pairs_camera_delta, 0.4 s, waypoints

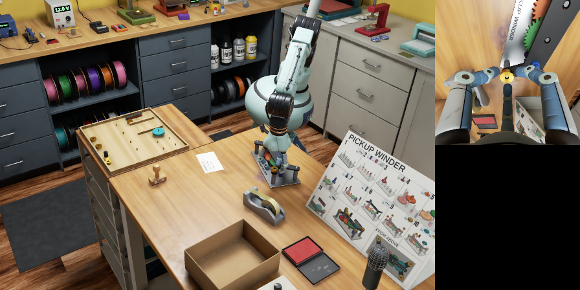R 206 79 1559, 0 83 56, 100 0 0, 33, tips 0 -24 146, 21 13 146, -21 13 146. Base. Camera 1824, 1 -83 -56

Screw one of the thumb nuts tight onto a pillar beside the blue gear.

position x=+0 y=+0 z=+0 rotation rx=+0.4 ry=-35.7 rz=-24.1 grip=-1 index index_x=+0 index_y=+0 index_z=+0 middle middle_x=+0 middle_y=+0 middle_z=+0 | base forward=+0 left=+0 turn_left=+0.0
